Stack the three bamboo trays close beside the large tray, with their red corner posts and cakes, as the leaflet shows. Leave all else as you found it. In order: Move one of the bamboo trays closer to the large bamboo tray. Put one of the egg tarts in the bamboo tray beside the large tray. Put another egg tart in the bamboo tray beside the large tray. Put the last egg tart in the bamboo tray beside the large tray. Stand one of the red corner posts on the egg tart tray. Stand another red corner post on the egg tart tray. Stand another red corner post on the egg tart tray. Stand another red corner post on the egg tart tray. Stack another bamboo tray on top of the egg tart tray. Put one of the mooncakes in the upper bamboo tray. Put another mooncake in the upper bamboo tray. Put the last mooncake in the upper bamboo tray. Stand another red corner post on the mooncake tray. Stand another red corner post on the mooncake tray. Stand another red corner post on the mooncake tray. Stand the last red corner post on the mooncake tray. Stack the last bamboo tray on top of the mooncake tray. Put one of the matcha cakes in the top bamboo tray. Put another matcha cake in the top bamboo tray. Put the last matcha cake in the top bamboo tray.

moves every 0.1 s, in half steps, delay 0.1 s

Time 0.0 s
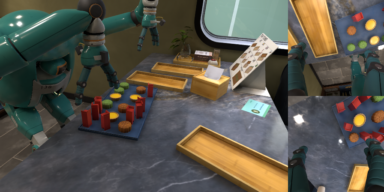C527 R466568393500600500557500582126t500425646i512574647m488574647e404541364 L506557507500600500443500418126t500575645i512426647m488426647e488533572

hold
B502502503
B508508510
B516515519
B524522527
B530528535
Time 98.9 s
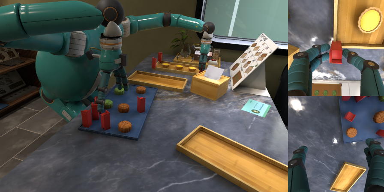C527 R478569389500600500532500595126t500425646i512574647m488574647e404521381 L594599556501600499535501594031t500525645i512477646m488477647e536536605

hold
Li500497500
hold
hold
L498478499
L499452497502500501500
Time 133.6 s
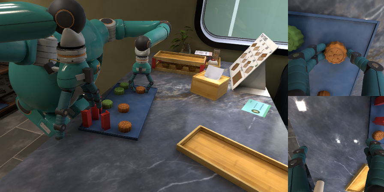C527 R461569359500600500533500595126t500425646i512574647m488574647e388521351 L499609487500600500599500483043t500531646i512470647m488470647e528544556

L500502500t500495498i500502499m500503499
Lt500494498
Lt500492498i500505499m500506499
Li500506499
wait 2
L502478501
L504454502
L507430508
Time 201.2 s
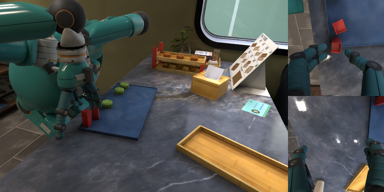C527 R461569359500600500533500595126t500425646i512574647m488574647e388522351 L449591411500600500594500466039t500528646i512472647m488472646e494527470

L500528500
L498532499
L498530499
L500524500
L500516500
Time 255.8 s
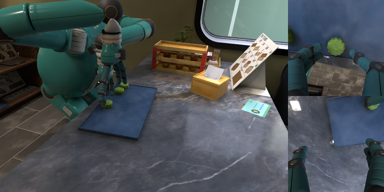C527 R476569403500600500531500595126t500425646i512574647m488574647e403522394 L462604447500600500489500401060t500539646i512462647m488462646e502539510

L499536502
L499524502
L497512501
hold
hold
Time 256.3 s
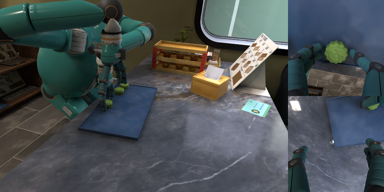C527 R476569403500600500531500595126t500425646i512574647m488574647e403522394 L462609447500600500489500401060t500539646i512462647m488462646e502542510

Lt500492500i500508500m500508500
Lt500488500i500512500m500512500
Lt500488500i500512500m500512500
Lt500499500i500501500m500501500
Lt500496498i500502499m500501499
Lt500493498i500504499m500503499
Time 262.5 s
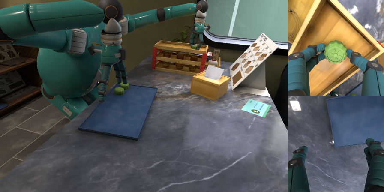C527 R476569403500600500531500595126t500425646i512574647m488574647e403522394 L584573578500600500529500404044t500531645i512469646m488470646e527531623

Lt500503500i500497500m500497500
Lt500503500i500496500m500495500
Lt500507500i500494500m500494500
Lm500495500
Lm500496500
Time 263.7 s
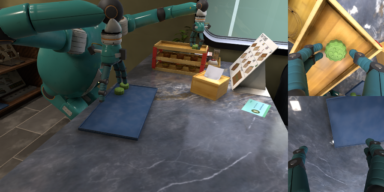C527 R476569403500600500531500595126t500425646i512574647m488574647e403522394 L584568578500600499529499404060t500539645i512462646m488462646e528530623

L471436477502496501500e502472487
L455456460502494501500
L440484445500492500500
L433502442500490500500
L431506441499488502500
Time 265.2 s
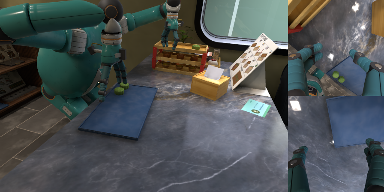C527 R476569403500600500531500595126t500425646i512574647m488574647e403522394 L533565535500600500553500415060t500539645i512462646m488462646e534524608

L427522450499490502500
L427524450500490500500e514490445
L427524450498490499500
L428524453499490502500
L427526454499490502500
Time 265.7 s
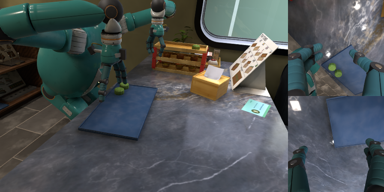C527 R476569403500600500531500595126t500425646i512574647m488574647e403522394 L513571522500600500561500421060t500539645i512462646m488462646e538522591

L426528456500488500500
L424526455500488500500
L425524454499490502500
L426526452499490502500
L428526453499490502500
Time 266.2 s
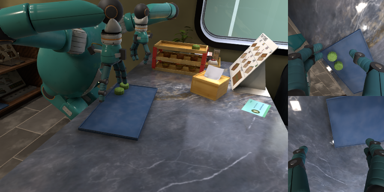C527 R476569403500600500531500595126t500425646i512574647m488574647e403522394 L492579509500600500569500428060t500539645i512462646m488462646e538522568

L428526455498490499500
L430528456498490499500e473494415
L446540464499492502500
L466550474
L484548487499498502500
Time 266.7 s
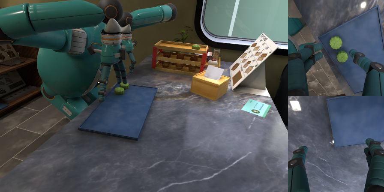C527 R476569403500600500531500595126t500425646i512574647m488574647e403522394 L477589498500600500574500433060t500539645i512462646m488462646e533523547

L494538495
L498522499
hold
hold
hold
L502510501
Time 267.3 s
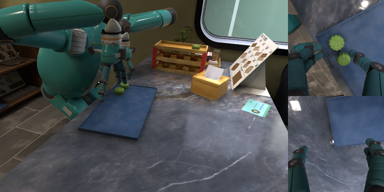C527 R476569403500600500531500595126t500425646i512574647m488574647e403522394 L476594498500600500575500434060t500539645i512462646m488462646e533527546

L504524502
L502536501
L502542501
L502546501
L503548499
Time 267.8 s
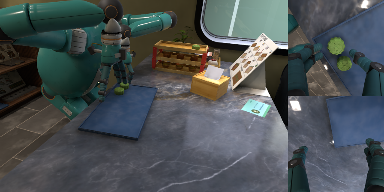C527 R476569403500600500531500595126t500425646i512574647m488574647e403522394 L477602498499600500575500434060t500539645i512462646m488462646e534533545

L503538499
L502524501
L500510500e497498496
L500504500
hold
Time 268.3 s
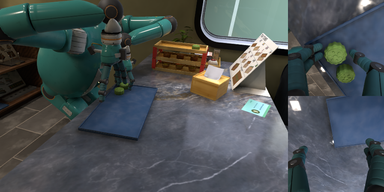C527 R476569403500600500531500595126t500425646i512574647m488574647e403522394 L477609498500600500575500434060t500539645i512462646m488462646e534536544

Lt500496500i500504500m500504500
Lt500488500i500512500m500512500
hold
Lt500488500i500512500m500511500
Lt500498499i500499500m500501500
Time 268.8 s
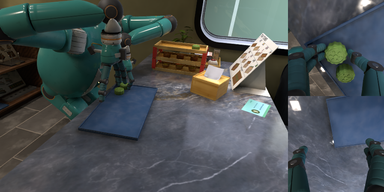C527 R476569403500600500531500595126t500425646i512574647m488574647e403522394 L477609498500600500575500434044t500532646i512471647m488471647e534536544

Lt500495498i500500499m500503499
Lt500494498i500501499m500504499
L499498502t500492498i500504499m500505499
L497480501m500506499
L500456500t500493499
L505432503
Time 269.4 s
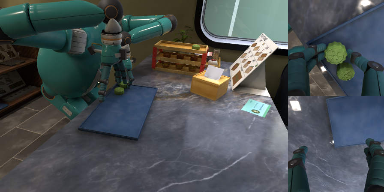C527 R476569403500600500531500595126t500425646i512574647m488574647e403522394 L477605498499600500575500434043t500531645i512471646m488470646e534533545

L511418510
L526422524500502500500
L546436538501504498500
L558452549500504500500
L561460553500506500500
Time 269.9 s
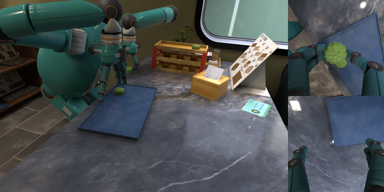C527 R476569403500600500531500595126t500425646i512574647m488574647e403522394 L486586506500600499573499432043t500531645i512471646m488470646e537523561

L563462554
L564462552502504501500e506488595
L565462553502506501500
L565464553501506498500
L563464554501504498500
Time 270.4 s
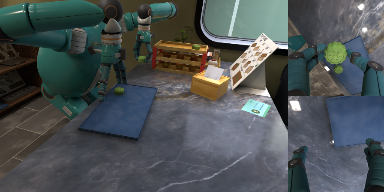C527 R476569403500600500531500595126t500425646i512574647m488574647e403522394 L503576520500600499570500428043t500531645i512471646m488470646e538521587

L563462554501504498500
L563462554502506501500
L564464556502506501500
L564466556500504500500e473494572
L564468556501504498500
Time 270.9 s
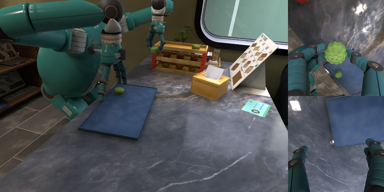C527 R476569403500600500531500595126t500425646i512574647m488574647e403521394 L520566536499600499566500425043t500531645i512471646m488470646e533521609

L564472561501506498500
L563478563500506500500
L561484566500504500500
L559488570501504498500
L558492572501506498500
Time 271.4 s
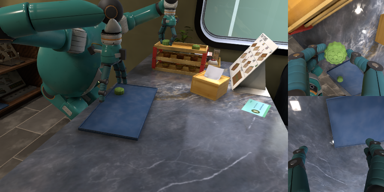C527 R476569403500600500531500595126t500425646i512574647m488574647e403521394 L537561553499600499563500422043t500531645i512471646m488470646e524522625

L559494570501506498500
L559496570501504498500
L561494571502504501500
L558494572500506500500
L555496572501506498500
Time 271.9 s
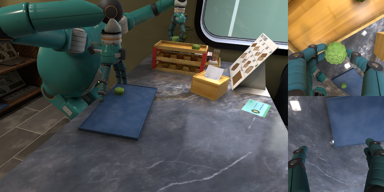C527 R476569403500600500531500595126t500425646i512574647m488574647e403521394 L553559573499600499559500419043t500531645i512471646m488470646e517524634

L554504572501504498500
L549518563501504498500
L531542540
L512560517
L503558504
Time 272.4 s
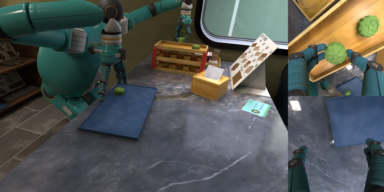C527 R476569403500600500531500595126t500425646i512574647m488574647e403521394 L563567586500600500556500417043t500530645i512471646m488470646e513526639

L500544500
L498522499500500500500
L500506500
hold
hold
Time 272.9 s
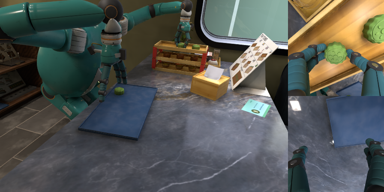C527 R476569403500600500531500595126t500425646i512574647m488574647e403521394 L563573586500600500556500417043t500530645i512471646m488470646e512527640

Lt500495499i500503500m500505499
Lt500498500i500501500m500502500
Lt500501500i500499500m500499500
Lt500502500i500498500m500498500
Lt500503500i500496500m500496500
Lt500504500i500495500m500495500
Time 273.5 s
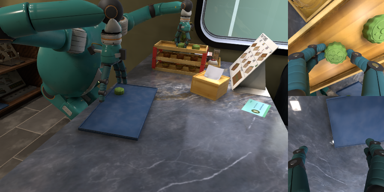C527 R476569403500600500531500595126t500425646i512574647m488574647e403521394 L563573586500600500556500417046t500532646i512469646m488468647e512527640

Lt500506500i500494500m500494500
Li500495500
hold
hold
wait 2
L498478499
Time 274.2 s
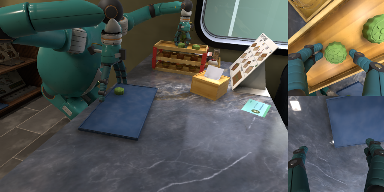C527 R476569403500600500531500595126t500425646i512574647m488574647e403521394 L563573586500600500556500417059t500539646i512463646m488462647e512527640

L497454496e504486493
L488438483500502500500
L476436468500504500500
L461460449502506501500
L450488435502506501500
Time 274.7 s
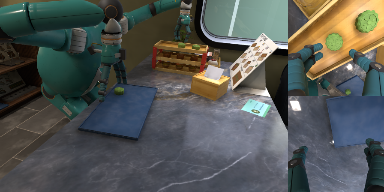C527 R476569403500600500531500595126t500425646i512574647m488574647e403521394 L560560581500600499555499416059t500539646i512462646m488462647e515524636

L444506429500508500500
L442508428500508500500e519494476
L441506426499508502500
L444504425499508502500
L444504425499508502500
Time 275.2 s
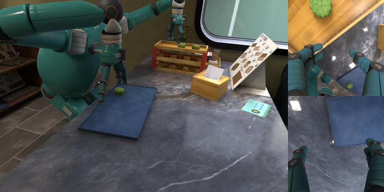C527 R476569403500600500531500595126t500425646i512574647m488574647e403522394 L544561562500600500548500412059t500539646i512462646m488462647e522523628

L444506425499508502500
L444508425497508501500
L443510427498506499500e532490440
L439516429500506500500
L437522433499508502500
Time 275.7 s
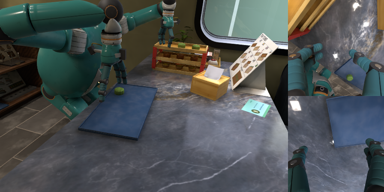C527 R476569403500600500531500595126t500425646i512574647m488574647e403521394 L529563541501600500542500409059t500539646i512462646m488462647e531521612

L436526435499508502500
L436526435499508502500
L436524435500508500500e520494416
L439522434500508500500
L439522434499508502500
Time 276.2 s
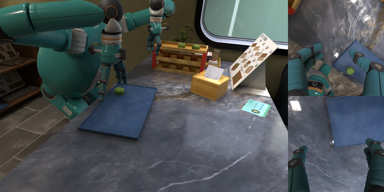C527 R476569403500600500531500595126t500425646i512574647m488574647e403522394 L511569523500600501535500406059t500539646i512462646m488462647e538521589

L439524434497508501500
L439524434498506499500
L438524436500506500500e491496406
L438522436499508502500
L438522436499508502500
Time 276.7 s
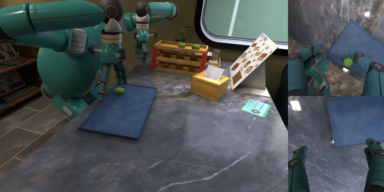C527 R476569403500600500531500595126t500425646i512574647m488574647e403522394 L495576505500600501529500404059t500539646i512462646m488462647e537521563

L436522435498508499500
L436524435498508499500
L438524436499508502500
L442528437499508502500
L453540452
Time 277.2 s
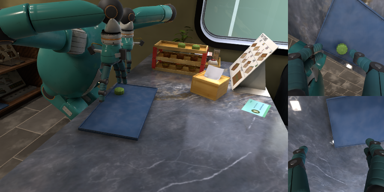C527 R476569403500600500531500595126t500425646i512574647m488574647e403522394 L478582487500600501522501402059t500539646i512462646m488462647e528523539

L468548466498504499500
L484548483
L496540496
L500524500
hold
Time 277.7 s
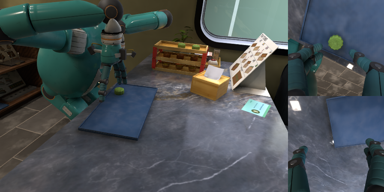C527 R476569403500600500531500595126t500425646i512574647m488574647e403522394 L472594481500600500519500402059t500539646i512462646m488462647e525529532

hold
hold
L502510501
L501522503
L498534504
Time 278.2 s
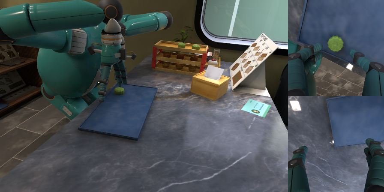C527 R476569403500600500531500595126t500425646i512574647m488574647e403522394 L472597481500600500519500402059t500539646i512462646m488462647e526531532

L497542501
L499548502e500520496
L501546503
L499536502
L498522499
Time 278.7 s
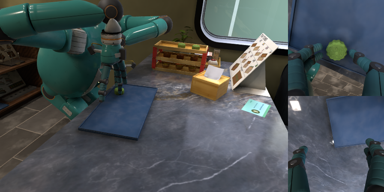C527 R476569403500600500531500595126t500425646i512574647m488574647e403522394 L471608482500600500519500402059t500539646i512462646m488462647e526536531

L501510498
hold
hold
Lt500496500i500504500m500504500
Lt500488500i500512500m500512500
Lt500488500
